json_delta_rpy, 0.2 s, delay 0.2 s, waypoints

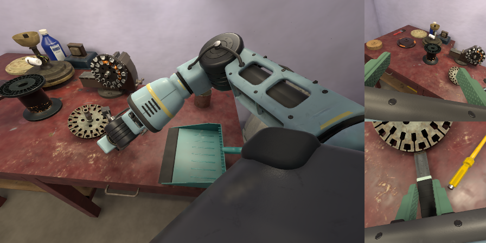R 630 -79 31, 63 13 -77, 20 -98 1, 25. L 475 362 505, 93 -28 -26, -31 -94 -11, 110. Camera 185 -51 521, 53 -44 -73, -64 -77 0

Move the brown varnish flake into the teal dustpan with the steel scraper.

{"right": {"position": {"x": 4.2, "y": 0.5, "z": 0.9}, "rotation": {"roll": 0.1, "pitch": -0.6, "yaw": 0.2}, "grip": 0.18}, "left": {"position": {"x": 0.4, "y": 0.0, "z": -0.2}}}
